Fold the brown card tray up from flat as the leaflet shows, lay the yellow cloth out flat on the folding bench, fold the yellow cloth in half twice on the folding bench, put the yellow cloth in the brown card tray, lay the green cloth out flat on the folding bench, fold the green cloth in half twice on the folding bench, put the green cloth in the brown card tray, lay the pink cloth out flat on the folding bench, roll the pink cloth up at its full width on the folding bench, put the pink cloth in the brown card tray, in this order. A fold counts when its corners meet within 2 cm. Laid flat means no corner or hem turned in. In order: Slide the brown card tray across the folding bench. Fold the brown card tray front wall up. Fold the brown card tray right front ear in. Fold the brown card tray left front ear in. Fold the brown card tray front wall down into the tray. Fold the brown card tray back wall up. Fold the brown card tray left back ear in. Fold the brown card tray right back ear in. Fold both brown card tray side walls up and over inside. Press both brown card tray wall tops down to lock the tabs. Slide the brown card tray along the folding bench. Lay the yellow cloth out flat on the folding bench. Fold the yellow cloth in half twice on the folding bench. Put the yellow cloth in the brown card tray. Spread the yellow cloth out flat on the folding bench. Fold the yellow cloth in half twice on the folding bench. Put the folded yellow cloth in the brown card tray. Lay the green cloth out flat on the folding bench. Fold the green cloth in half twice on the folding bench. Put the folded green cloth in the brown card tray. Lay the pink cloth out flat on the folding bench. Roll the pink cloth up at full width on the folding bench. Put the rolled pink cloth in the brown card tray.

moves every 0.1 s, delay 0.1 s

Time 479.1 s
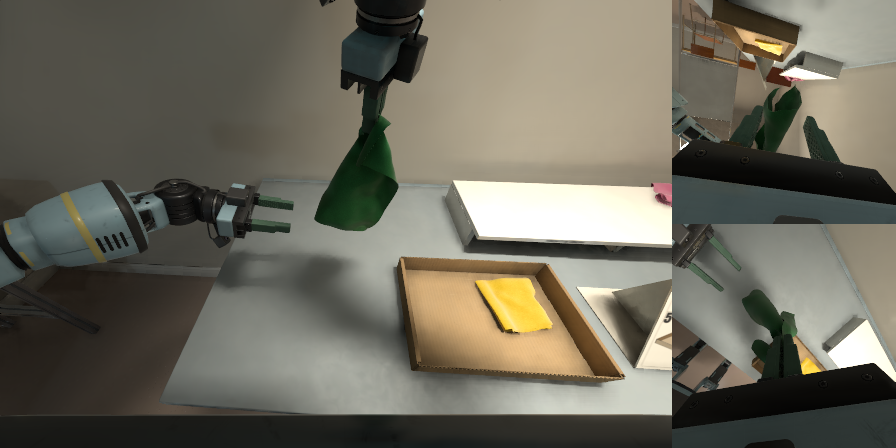C546 R513541341500597526550478583002e578494285 L478588342598521503497500600058e379559280 E500546

hold
hold
L500500500500500500503
hold
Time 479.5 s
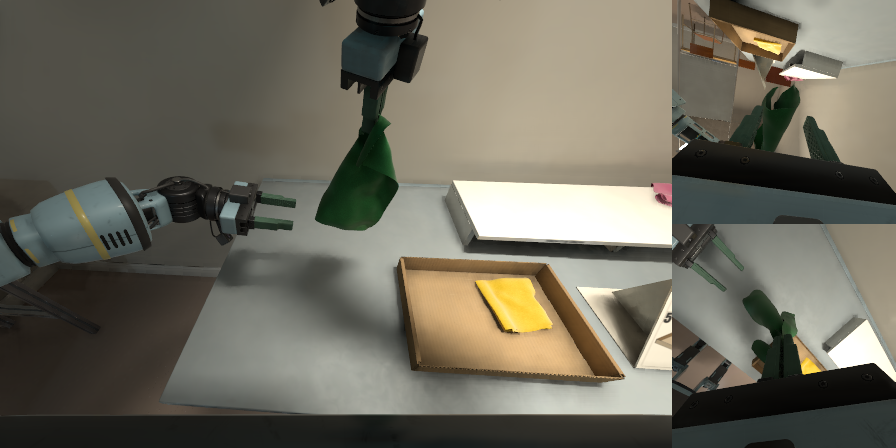C546 R513541341500597526550478583002e578494285 L478588343598521503497500600058e380559281 E500546

L500500500500500500494
hold
hold
R500499500500493498500
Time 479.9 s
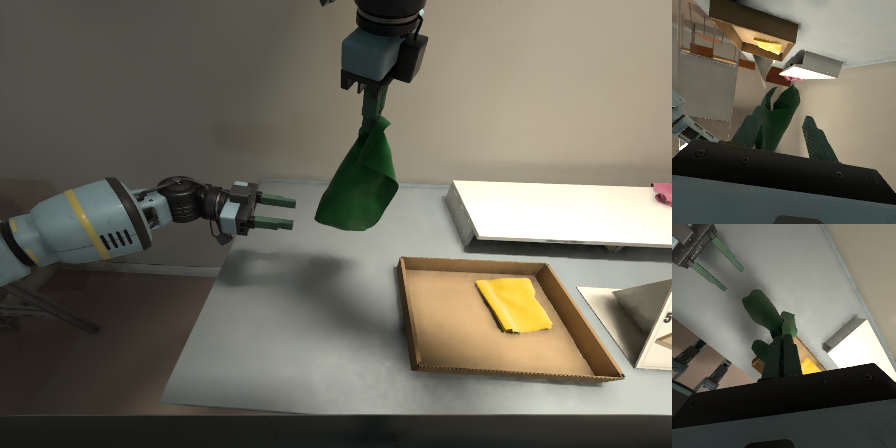C546 R513541341500597526550478583002e578494285 L478588343598521503497500600055e380559281 E500546

R500498500499486497500
R500498500499484496500
R500499499500484496500
R500499499500484496500
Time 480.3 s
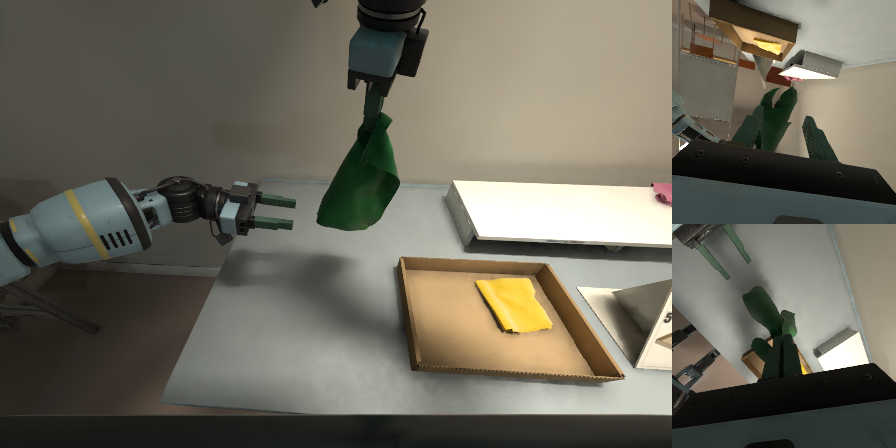C546 R513540340499597525532476592002e579495286 L478588343598521503497500600055e379559280 E500546

R500498500500484496500
R500499500500484496500e500501500
R500499500500484496500
R500498500500484496500
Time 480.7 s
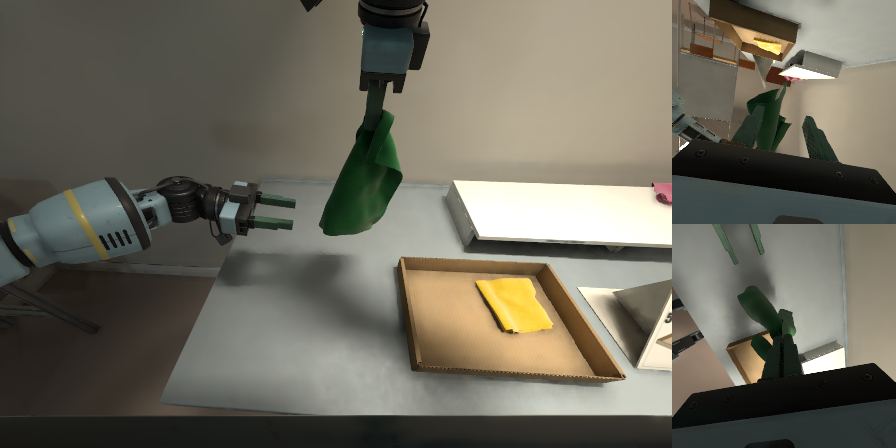C546 R513540340499597525507475597002e579496286 L478588342598521503497500600055e379559280 E500546

R499497500500484496500
R500499500499484496500
R500499500499484496500e500501501
R500499500500484497500e501500500
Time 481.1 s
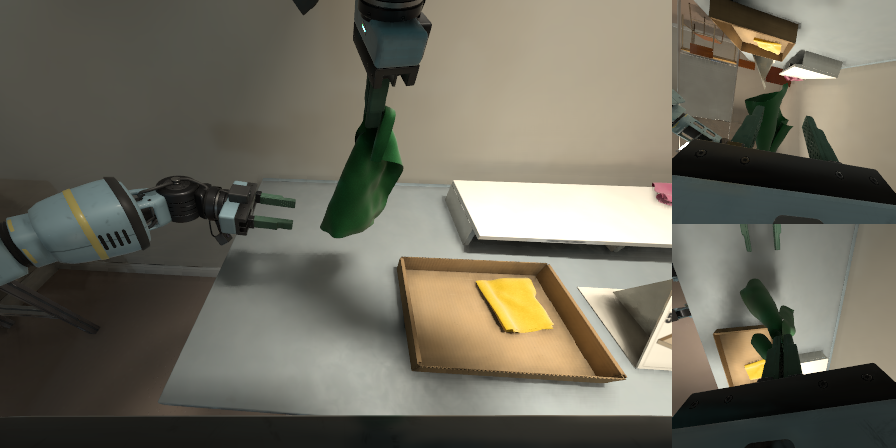C546 R513539340499597524481476595002e579497287 L478588342598521503497500600055e379559280 E500546

R500500499500484497500
R500500499499484496500
R500498500500484496500 L500499500
R500499501500484496500
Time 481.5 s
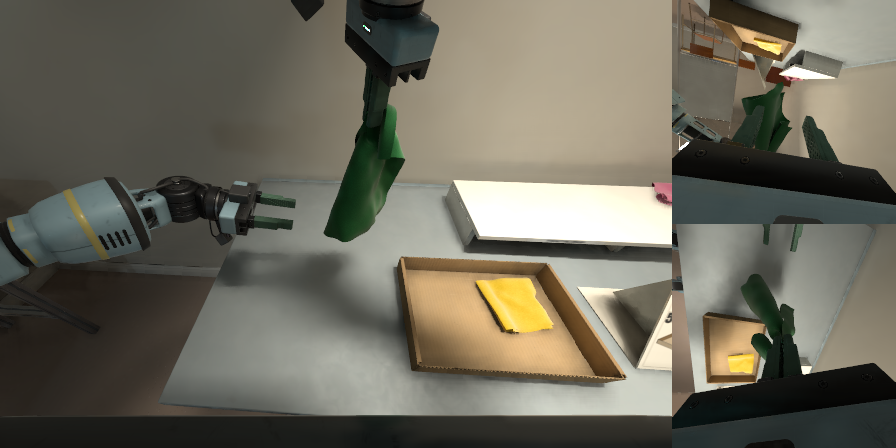C546 R513538340498597523457479588002e579498288 L478588342598521503497500600055e379559280 E500546

R500499500500484496500
R500499500500484496500e498500500
R500499500500484496500e498499500 Le500497500
R500498500500485496500
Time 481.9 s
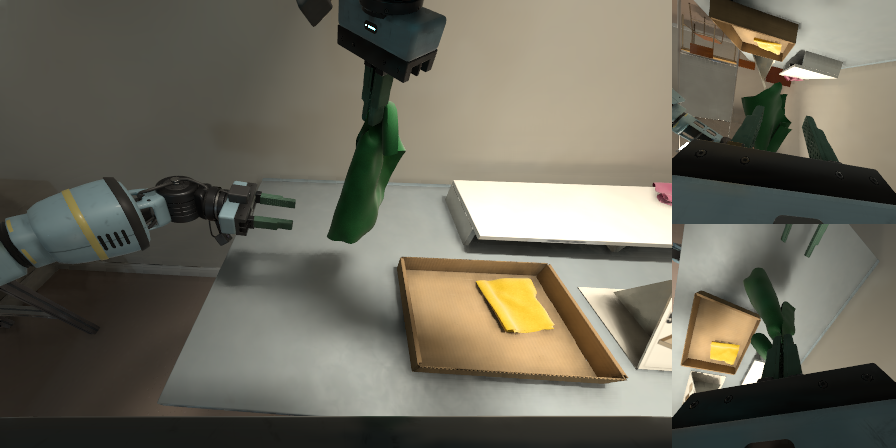C546 R513538340499597522435482574002e579498288 L478588342598521503497500600055e379559280 E500546

R500497500500485496500
R500501500499484496500
R500499500499484496500
R500499500500484496500
